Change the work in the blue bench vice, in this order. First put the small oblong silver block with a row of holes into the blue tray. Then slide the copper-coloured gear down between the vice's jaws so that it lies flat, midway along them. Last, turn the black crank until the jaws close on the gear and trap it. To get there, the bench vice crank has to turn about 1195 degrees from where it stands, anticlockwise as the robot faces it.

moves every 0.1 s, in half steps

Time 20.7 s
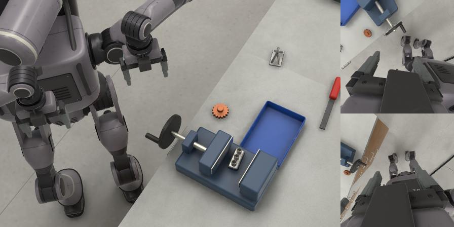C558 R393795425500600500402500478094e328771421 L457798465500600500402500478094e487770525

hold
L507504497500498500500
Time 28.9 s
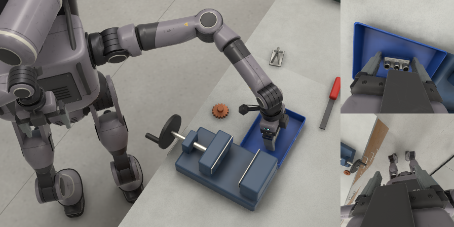C558 R393795425500600500402500478094e328771421 L553875456515599493458500409084e503806517

L491460504e494452505
L481440511e486428513
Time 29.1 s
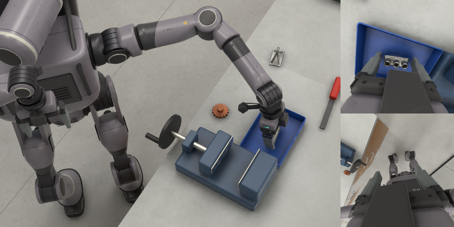C558 R393795425499600500402499478094e328771421 L552871456515599493458500409084e502801517

L464434522501502502460
L445444538503504505500
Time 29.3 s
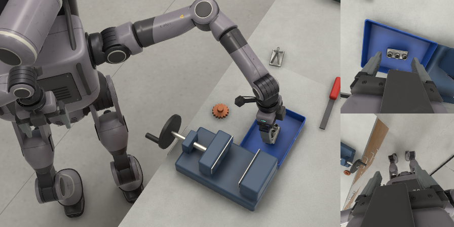C558 R393795425500600500402500478094e328771421 L548864458515599493457500410084e500793520

L429460550504506509500
L419478557506508513500
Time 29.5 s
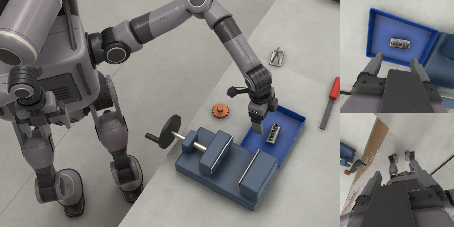C558 R393795425499600500402499478094e328771421 L543860462513599493456500410079e496785525

L416490556506510513500
L416498556508510512500
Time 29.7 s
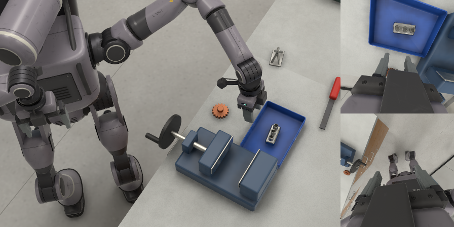C558 R393795425499600500402499478094e328771421 L532858469508600495452500412044e492779530

L416500556507508510500
L417500553505508511500
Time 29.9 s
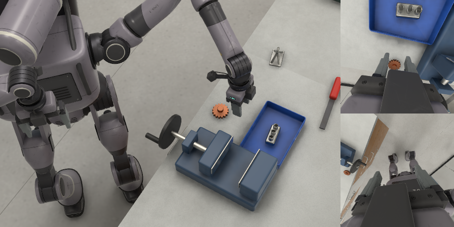C558 R393795425499600500402499478094e328771421 L524858475505600497450500414044e488775534

L426500545504508509500
L445500529505506506500
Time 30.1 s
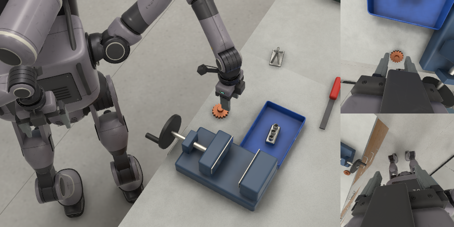C558 R393795425499600500402499478094e328771421 L517858480502600498448499415044e483772539

L465502515
L483502506
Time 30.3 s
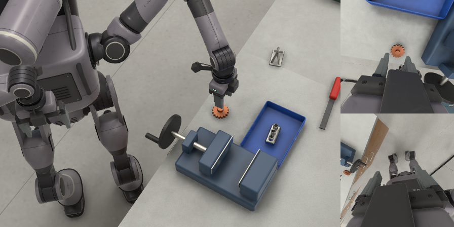C558 R393795425499600500402500478094e328771421 L512858482500600500447500415044e482770540

L495500503
hold
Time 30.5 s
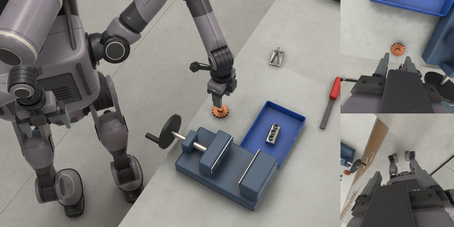C558 R393795425500600500402500478094e328771421 L511858483500600500446500416044e481770540

hold
L499512498
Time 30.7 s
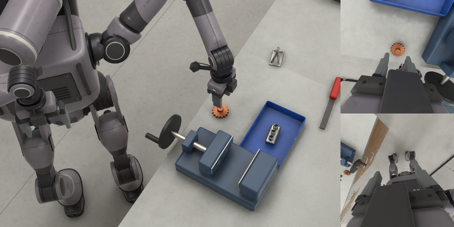C558 R393795425500600500402500478094e328771421 L511858483500600500447500416044e481770540

L497526499
L497546499
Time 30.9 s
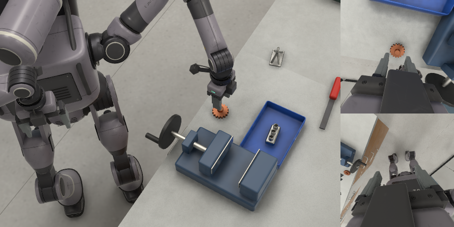C558 R393795425500600500402500478094e328771421 L511862483500600500446500416044e482771539

L498558501
L498556501
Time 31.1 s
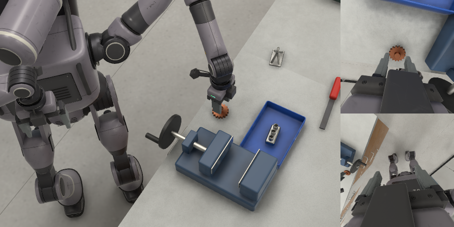C558 R393795425500600500402500478094e328771421 L510868483500600500446500416044e485773538

L499544503
L499530503
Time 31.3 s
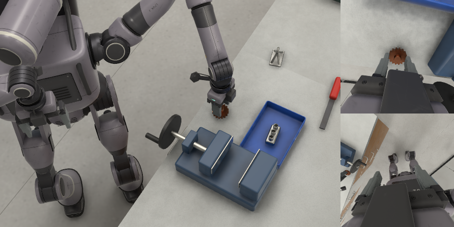C558 R393795425500600500402500478094e328771421 L510872483500600500446500416044e486774536

L500520500
L500512500
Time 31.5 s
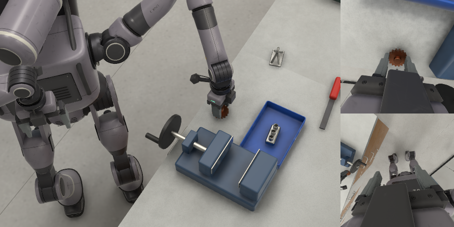C558 R393795425500600500402500478094e328771421 L510874483500600500446500416044e487775536

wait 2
L500504500500500500460
L500504500500500500460
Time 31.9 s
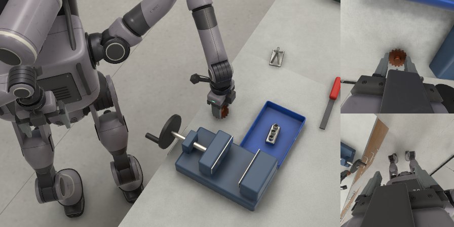C558 R393795425500600500402500478094e328771421 L510874483500600500446500416044e487776536

L500504500500500500460
L500504500500500500464
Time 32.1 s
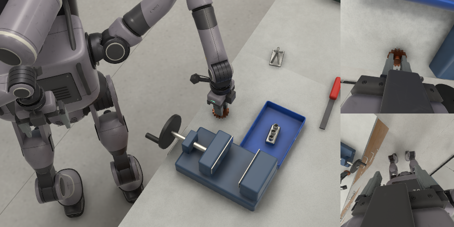C558 R393795425500600500402500478094e328771421 L510874483500600500446500416022e487776536

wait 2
L502500499
L502490499
